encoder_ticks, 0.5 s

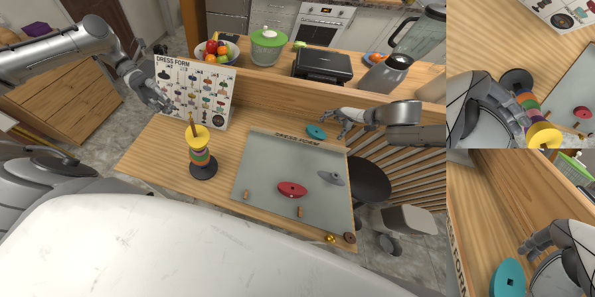R joints 87 64 -131 88 25 12 74, 691 -317 106, 0 6 -100, 74 67 4, 94, tips 10 -4 134, 26 106 136, 7 106 136, -11 43 71. L joints 21 88 -18 116 137 -81 99, 431 314 300, -35 -93 -10, -7 -8 99, 27, tips 14 -24 135, 25 -68 137, 7 -66 137, -11 -43 72. Torso joints 813. Base. Camera 120 22 655, 49 16 -86, 31 -95 0
3041,2778,553,3049,2336,2185,2893,94,10,-4,134,26,106,136,7,106,136,-11,43,71,2291,3055,1847,3369,3604,1124,3169,27,14,-24,135,25,-68,137,7,-66,137,-11,-43,72,813,0,0,2048

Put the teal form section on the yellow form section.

3063,2734,494,2969,2257,2329,2857,94,10,-4,134,26,106,136,7,106,136,-11,43,71,2290,3055,1847,3369,3604,1124,3169,27,14,-24,135,25,-67,137,6,-66,137,-11,-43,72,813,0,0,2048
